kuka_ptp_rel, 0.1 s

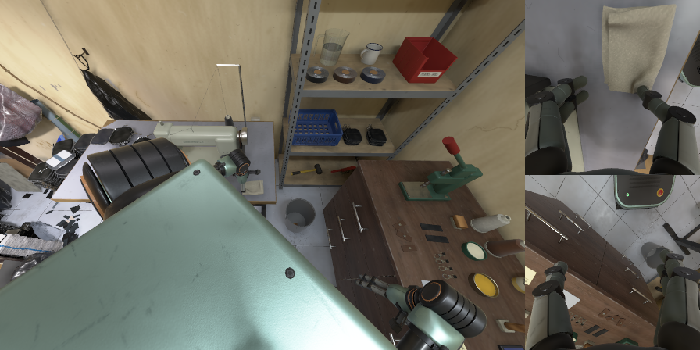R joints -11 0 121 0 -110 -90, 345 -238 949, 0 0 -100, 0 100 0, 126, tips 0 -75 146, 12 74 147, -12 74 147. L joints -19 35 100 25 -74 55, 345 434 852, 11 13 -99, -67 -72 -17, 70, tips 0 44 145, 12 -43 146, -12 -43 146. Torso joints 875. Camera 100 51 1623, 37 38 -84, 72 -70 0

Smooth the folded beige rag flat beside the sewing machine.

L: PTP_REL {A1 -0.53, A2 1.49, A3 1.58, A4 1.09, A5 -0.75, A6 1.12}
L: GRIP(70.4)
